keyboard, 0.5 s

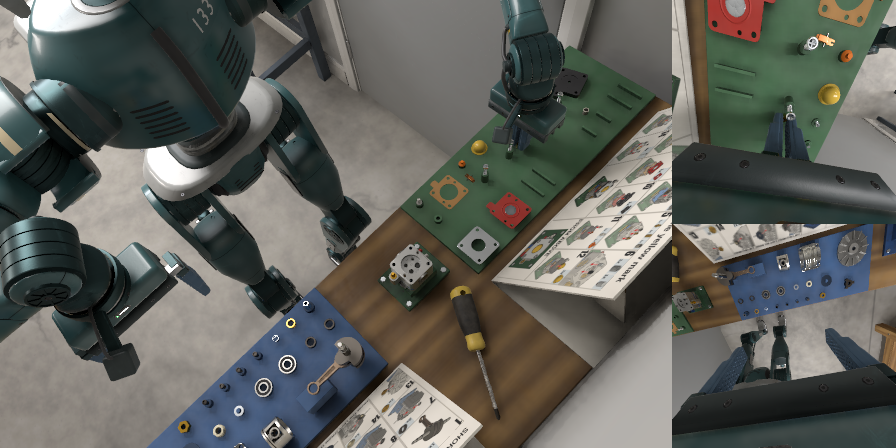R -333 590 162, 0 100 0, -74 0 -67, 110. L 148 856 519, 0 100 0, -68 0 73, 6. Base. Camera 888, -18 89 41, 98 20 0

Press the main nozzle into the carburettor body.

L> a4 r46 s6 x5
